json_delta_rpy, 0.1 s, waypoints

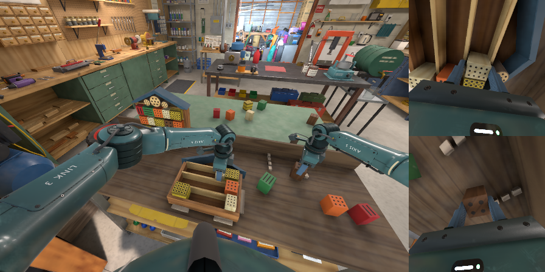R 519 -434 58, 0 0 -100, 83 -56 0, 47. L 488 -68 67, 0 -1 -100, 97 -26 1, 52. Base. Head 0 40. Camera 114 0 585, 77 0 -64, 0 -100 0

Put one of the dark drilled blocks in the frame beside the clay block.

{"right": {"position": {"x": 0.3, "y": -0.2, "z": 0.0}, "rotation": {"roll": 0.0, "pitch": 0.1, "yaw": 0.0}, "grip": 0.34}, "left": {"position": {"x": 1.4, "y": 0.1, "z": -0.4}, "rotation": {"roll": -0.1, "pitch": -0.5, "yaw": 0.0}}, "base": {"forward": 0.7, "left": 0.7, "turn_left": 0.0}, "head": {"pan": -0.4, "tilt": 0.0}}
